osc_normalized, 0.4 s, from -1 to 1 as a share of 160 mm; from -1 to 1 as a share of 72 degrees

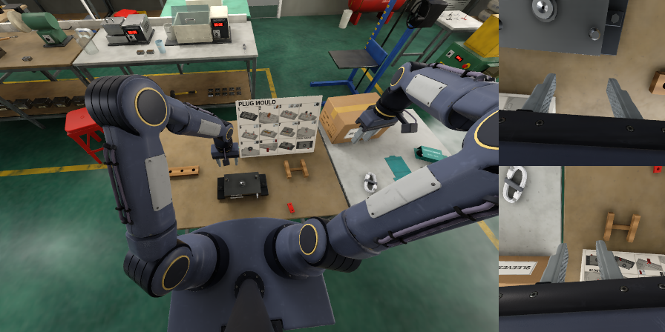R 387 -440 319, 0 0 -100, -17 99 0, 36. L 444 56 128, -1 0 -100, 0 100 0, 66. Base. Camera 39 -7 786, 50 -4 -86, -9 -100 0

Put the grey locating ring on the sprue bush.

[-0.019, 0.008, 0.009, 0.000, -0.002, 0.000, 0.35, -0.013, 0.008, 0.007, -0.001, -0.002, 0.000, -0.20, 0.109, -0.044, 0.000]
